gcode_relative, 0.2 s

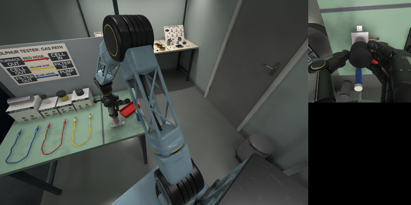R 698 1 956, 0 0 -100, 91 -42 0, 52, tips 0 -36 176, 30 26 177, 0 39 179, -30 26 176. Camera 5 152 1661, 57 -45 -69, -62 -79 0

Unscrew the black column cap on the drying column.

G91 G1 X0.2 Y-0.2 Z0.3 A-0.3 B0.0 C21.2 S36.7
